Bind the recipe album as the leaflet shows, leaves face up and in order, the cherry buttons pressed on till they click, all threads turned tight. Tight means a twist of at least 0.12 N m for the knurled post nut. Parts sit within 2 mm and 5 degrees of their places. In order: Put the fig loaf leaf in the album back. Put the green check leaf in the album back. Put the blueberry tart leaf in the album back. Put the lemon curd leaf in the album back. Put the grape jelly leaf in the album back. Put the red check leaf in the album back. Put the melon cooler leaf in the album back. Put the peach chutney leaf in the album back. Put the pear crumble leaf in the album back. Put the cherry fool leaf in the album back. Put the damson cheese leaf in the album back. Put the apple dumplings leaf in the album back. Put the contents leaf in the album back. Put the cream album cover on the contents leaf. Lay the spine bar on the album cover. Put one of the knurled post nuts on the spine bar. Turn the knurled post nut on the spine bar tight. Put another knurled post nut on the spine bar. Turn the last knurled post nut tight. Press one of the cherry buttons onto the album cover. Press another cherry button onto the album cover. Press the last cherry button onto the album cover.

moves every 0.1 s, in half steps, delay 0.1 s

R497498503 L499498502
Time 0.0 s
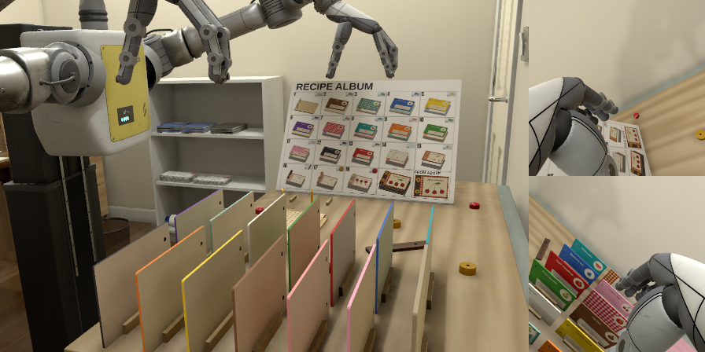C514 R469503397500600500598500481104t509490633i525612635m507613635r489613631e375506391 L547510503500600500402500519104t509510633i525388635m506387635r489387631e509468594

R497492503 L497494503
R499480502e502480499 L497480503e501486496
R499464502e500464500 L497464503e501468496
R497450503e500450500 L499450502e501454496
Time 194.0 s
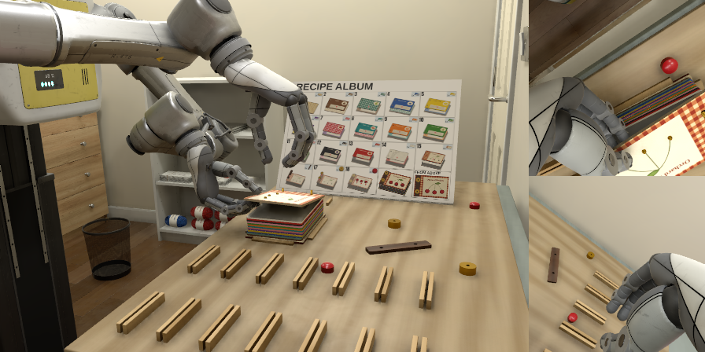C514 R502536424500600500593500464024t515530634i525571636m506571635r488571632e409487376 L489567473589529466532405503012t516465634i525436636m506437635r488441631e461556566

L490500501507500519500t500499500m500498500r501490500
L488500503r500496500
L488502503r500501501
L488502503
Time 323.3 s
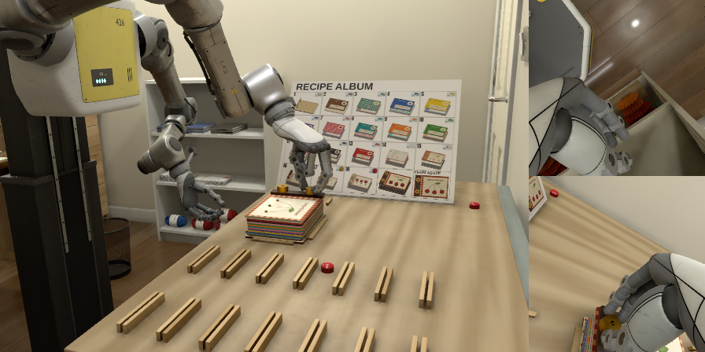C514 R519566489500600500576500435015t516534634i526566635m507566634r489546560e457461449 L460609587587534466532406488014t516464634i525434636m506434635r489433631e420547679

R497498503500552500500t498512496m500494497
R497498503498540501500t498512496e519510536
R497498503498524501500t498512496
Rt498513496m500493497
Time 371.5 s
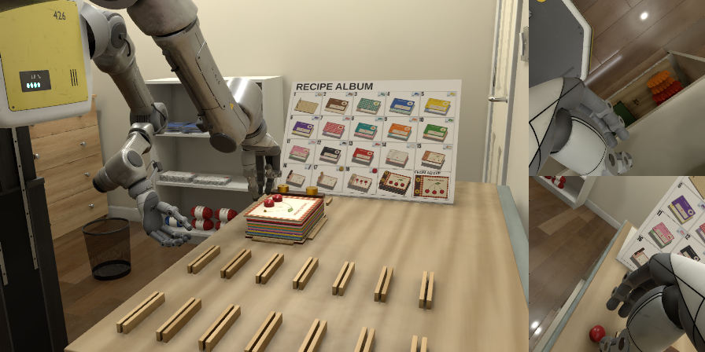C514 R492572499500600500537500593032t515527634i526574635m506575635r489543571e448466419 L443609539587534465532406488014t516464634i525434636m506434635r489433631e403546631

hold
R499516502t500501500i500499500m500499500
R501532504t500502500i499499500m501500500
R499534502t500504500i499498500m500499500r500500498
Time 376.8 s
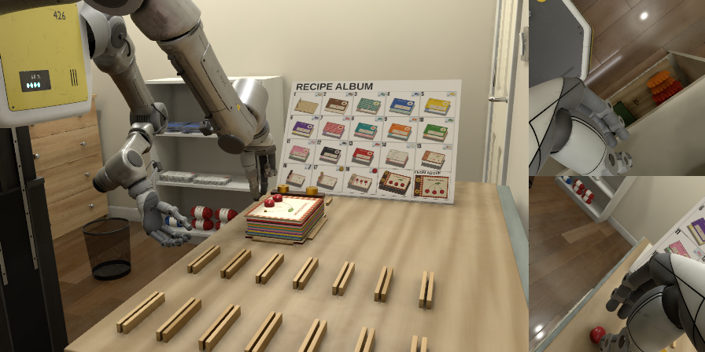C514 R491572500504600501518499598028t515529634i526573636m507573635r489543571e448468419 L443609539587534465532406488014t516464634i525434636m506434635r489433631e403546631

R496530501499484498500
R496528499
R498520499
R498514499
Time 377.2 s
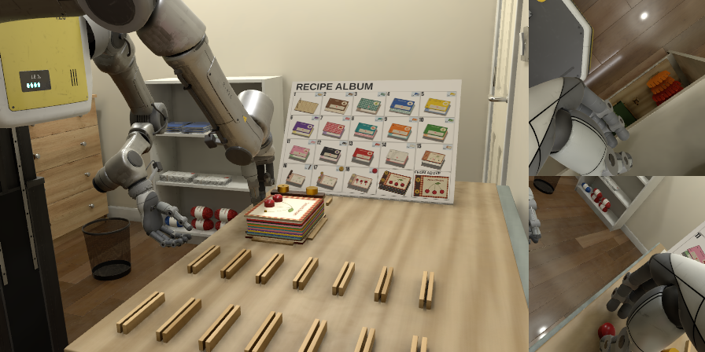C514 R491578501505600501505499600029t515528634i525573635m507573635r489543571e449473421 L443609539587534465532406488014t516464634i525434636m506434635r489433631e403546631

R498508499
R498504499
hold
hold
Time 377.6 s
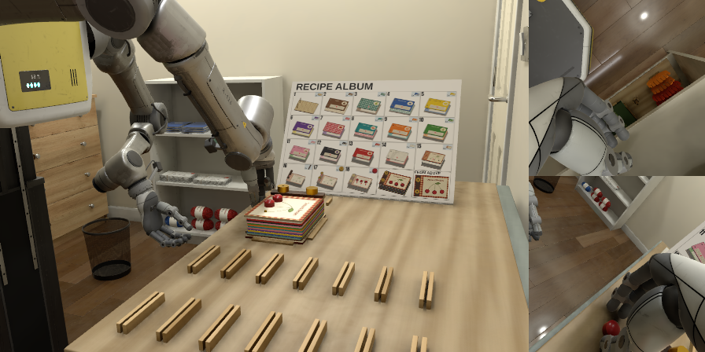C514 R491580501505600501506499600029t515528634i525573635m507573635r489543571e449475421 L443609539587534465532406488014t516464634i525434636m506434635r489433631e403546631

Rt500502500i500499500m500499500
R498500501t501505500i500496500m500496500
Rt501506500i500495500m500495500
Rt501506500i500495500m500495500
Rt501507500i500495500m500495500
Rt501508499i500495500m500495500
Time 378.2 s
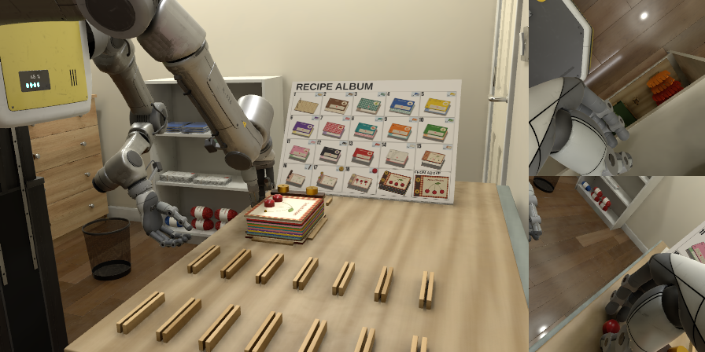C514 R491580501506600500506499600022t515530635i525568636m507568635r489543571e449475422 L443609539587534465532406488014t516464634i525434636m506434635r489433631e403546631

Rt502509499i500495500m500495500
Rt501505499i500494500m500498500
Rt501504499i500494500m500500499
Ri500494500
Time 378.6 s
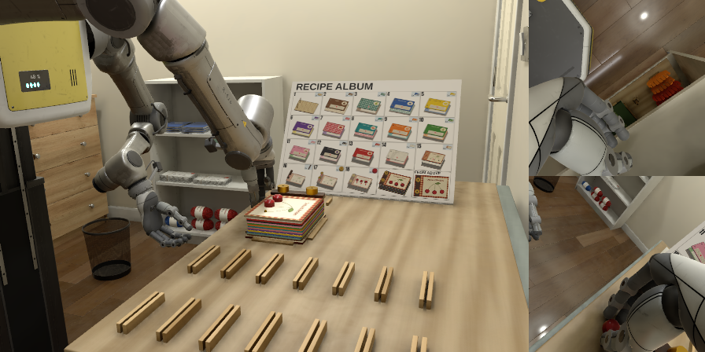C514 R491580501506600500506499600015t515532635i525561636m507565636r489543571e449475422 L443609539587534465532406488014t516464634i525434636m506434635r489433631e403546631

Rt501507498i500499499m500498499
Rt501510498i499499499m500496500r500501498
Ri499499499r500500497
Rt501509498m500497499r500500497
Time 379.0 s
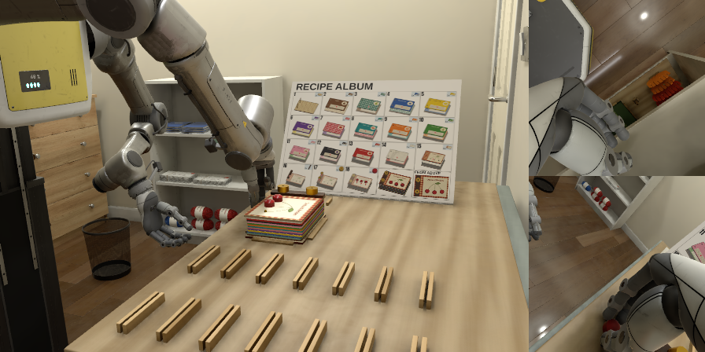C514 R491580501506600500506499600014t516533635i525560636m507565636r489544570e449475422 L443609539587534465532406488014t516464634i525434636m506434635r489433631e403546631

R498500499i500497499r500500497
R498496499
R498490499
R496482499
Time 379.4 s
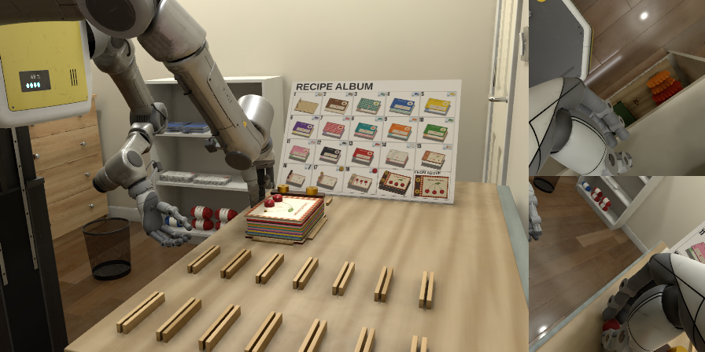C514 R491580501505600501506499600013t516534635i526560636m507565636r489544566e449475422 L443609539587534465532406488014t516464634i525434636m506434635r489433631e403546631

R498474499
R498468499
R498474501
hold
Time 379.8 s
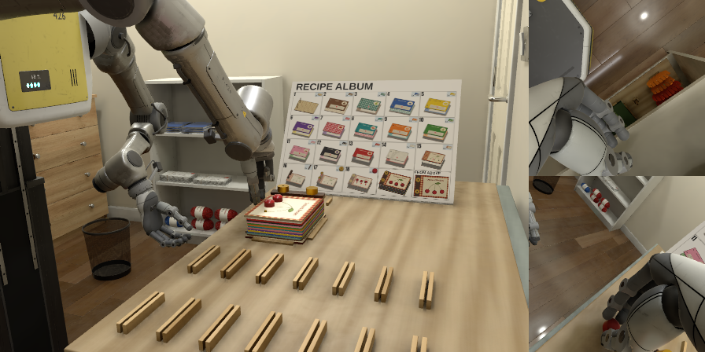C514 R491575501506600501506499600013t516534635i526560636m507565636r489544566e449471421 L443609539587534465532406488014t516464634i525434636m506434635r489433631e403546631

hold
hold
Rm500495498r500501499
R498496499
R498468499501512502500
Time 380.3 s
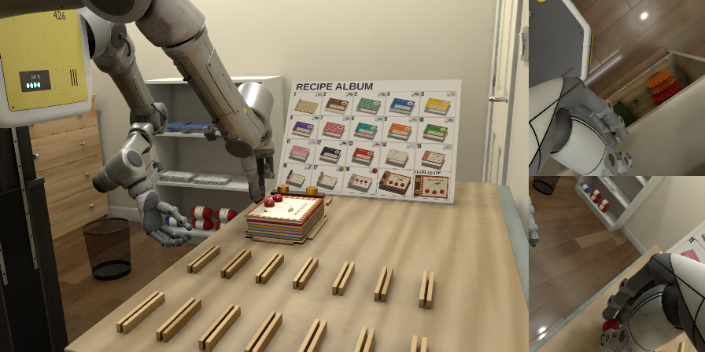C514 R491574501505600501506499600013t516534635i526560636m507565636r489544566e449470421 L443609539587534465532406488014t516464634i525434636m506434635r489433631e403546631

R497428497500530506500
R499420484500552506500
R501444466502568506500
R503472447501578504500
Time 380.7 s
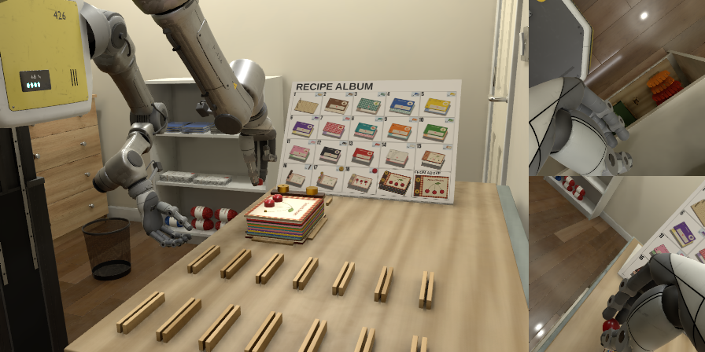C514 R491562499502600500531500595013t516534635i526560636m507565636r489545565e447459420 L443609539587534465532406488014t516464634i525434636m506434635r489433631e403546631

R506488434501582502500
R507496429500584500500e483480471
R506498427498584499500e487478483
R509496429496582499500e494478500
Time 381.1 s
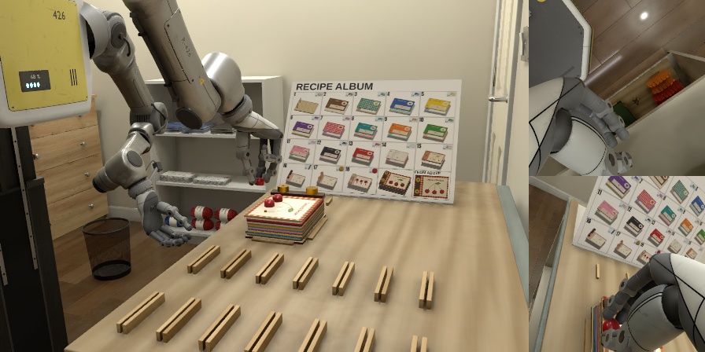C514 R493560486500600500579500562013t516534635i526560636m507565636r489545565e442452412 L443609539587534465532406488014t516464634i525434636m506434635r489433631e403546631

R507498429494582500500e498476513 L498498501
R508498427493584498500e503476526
R507500429491582498500e506484527
R504498449491560498500e507496519
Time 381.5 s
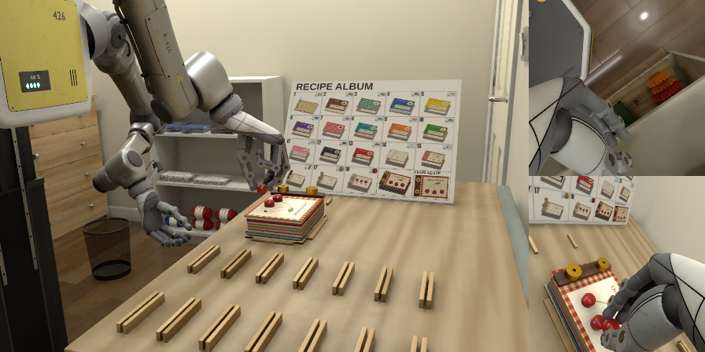C514 R495559471500600498600500508013t516534635i526560636m507565636r489545565e441447412 L443609539587534465532406488014t516464634i525434636m506434635r489433631e403546631

R499500475494528500500
hold
hold
hold
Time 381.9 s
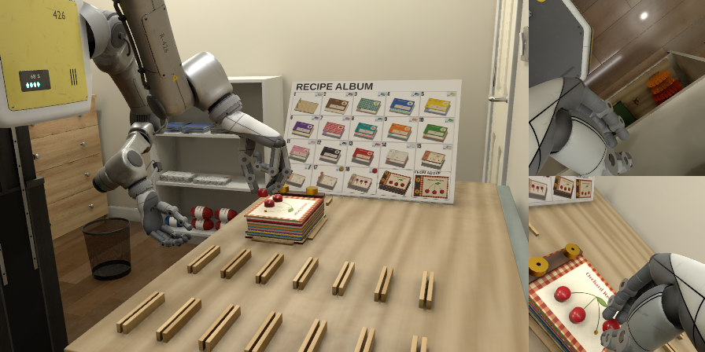C514 R495560466499600495599501488013t516534635i526560636m507565636r489545565e442447414 L443609539587534465532406488014t516464634i525434636m506434635r489433631e403546631

hold
hold
R500498500
hold
hold
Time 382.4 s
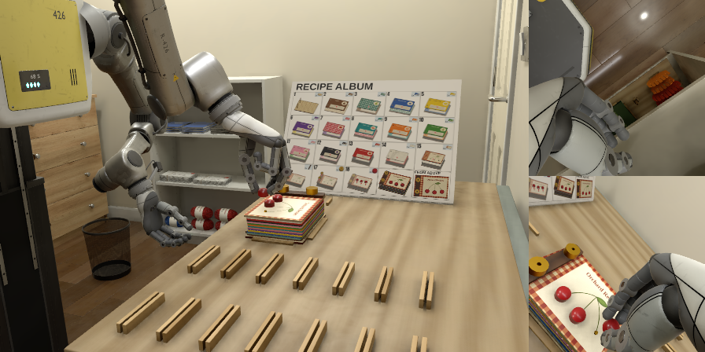C514 R495560466499600494599500488013t516534635i526560636m507565636r489545565e442447414 L443609539587534465532406488014t516464634i525434636m506434635r489433631e403546631

hold
R498512501
R500524500
R500532500
R500530500
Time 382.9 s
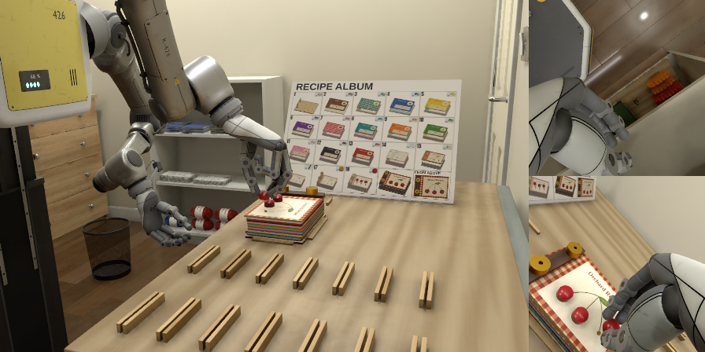C514 R496562466499600494599500488013t516534635i526560636m507565636r489545565e443449414 L443609539587534465532406488014t516464634i525434636m506434635r489433631e403546631

R498520501
R496512499502498499500
R496506499
R498504499e502500506
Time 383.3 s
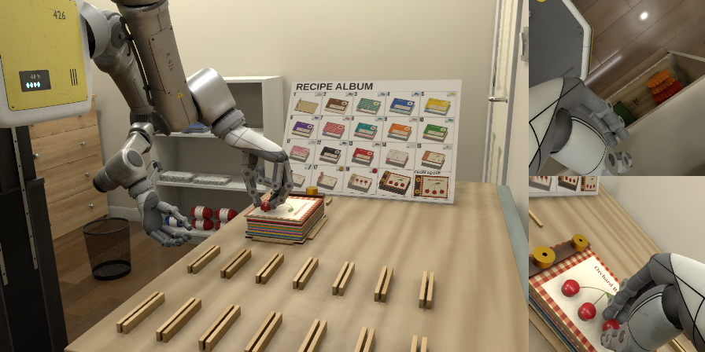C514 R496567467499600495599501489013t516534635i526560636m507565636r489545565e444454414 L443609539587534465532406488014t516464634i525434636m506434635r489433631e403546631

R498502499e502500508
R498502499
R498502499
R498504499
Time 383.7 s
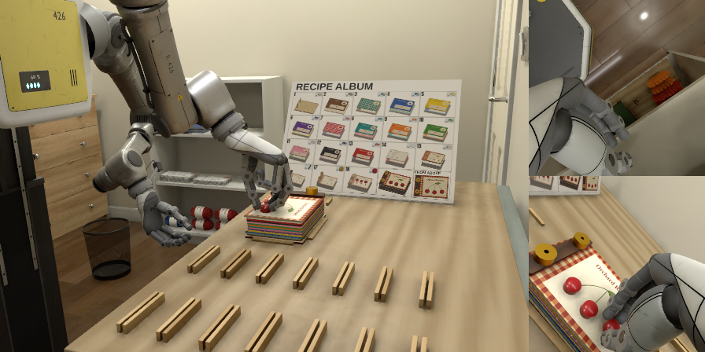C514 R496568467499600495599501489012t516534635i526560636m507565636r489545565e444454414 L443609539587534465532406488014t516464634i525434636m506434635r489433631e403546631

R498506499
R498506499
hold
hold
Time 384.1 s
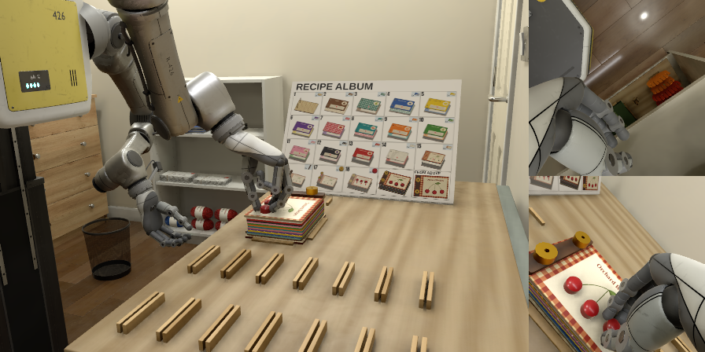C514 R496568467499600495599500489012t516533635i526560636m507565635r489545565e444455414 L443609539587534465532406488014t516464634i525434636m506434635r489433631e403546631

R498502499
R498498499
hold
hold
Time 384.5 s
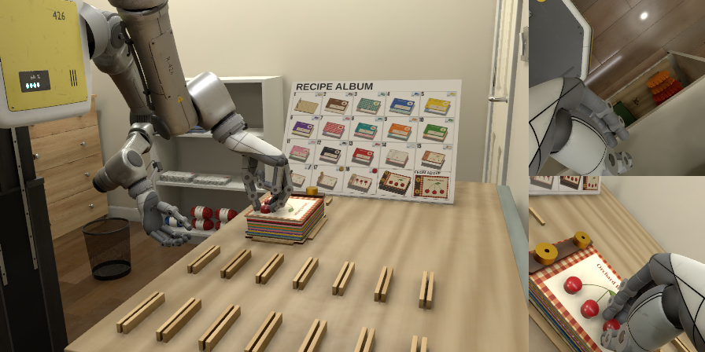C514 R496568467499600495599500489012t516533635i526560635m507565635r489545565e444455414 L443609539587534465532406488014t516464634i525434636m506434635r489433631e403546631

R499498498
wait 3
Rt501504499i500499499m500498499
Rt500501500i500500501m500499500
Rt500499500i500501500m500501500
R498496499
R498490499t500499500i500502500m500501500
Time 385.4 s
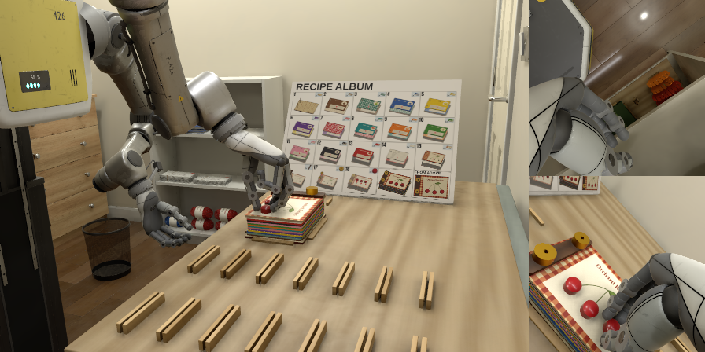C514 R496568467499600495599501489014t515532635i526560636m507565635r489545565e444455414 L443609539587534465532406488014t516464634i525434636m506434635r489433631e403546631

R498480499i500502500m500502500
R498460499t499496500i500505500m500505500
R493440498t499494499i500511500m500508500r500499503e485442504
R479426492t499494499i500512500m500508500r500499504e476430497
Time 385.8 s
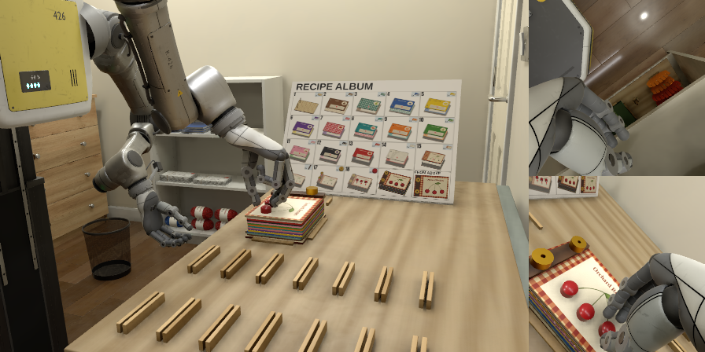C514 R496564466499600495599500489019t515530635i526563636m507568635r489545565e443452414 L443609539587534465532406488014t516464634i525434636m506434635r489433631e403546631

R461422482t500498499m500504500r500499504e466426483
R450422473r500500503
R448426463t500501500
R450436450e442452444
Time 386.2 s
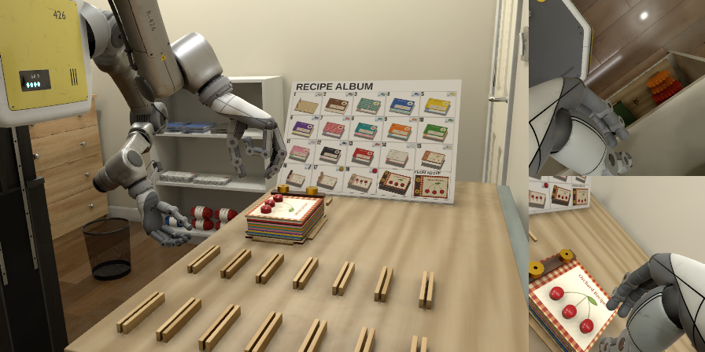C514 R491551464499600495599500489033t514526634i526574636m507575635r489543570e436437410 L443609539587534465532406488014t516464634i525434636m506434635r489433631e403546631

R454446436e437474427
R457456425
R458458420
R459460422e421482429
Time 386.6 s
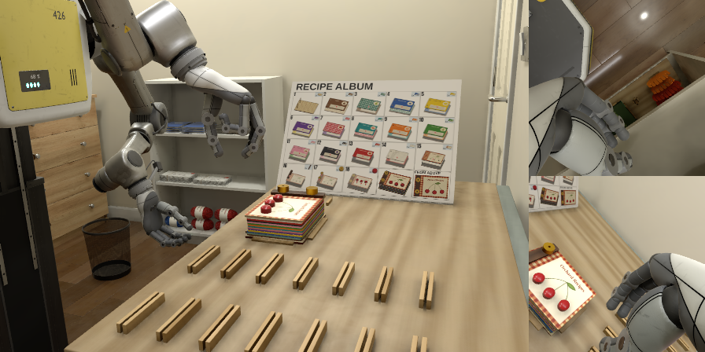C514 R481538452500600495599500489032t515526634i526575636m507575635r489544571e423430396 L443609539587534465532406488014t516464634i525434636m506434635r489433631e403546631

R460462428e420492432
R474476453e447500455
R488490481e481500485
Re500500500
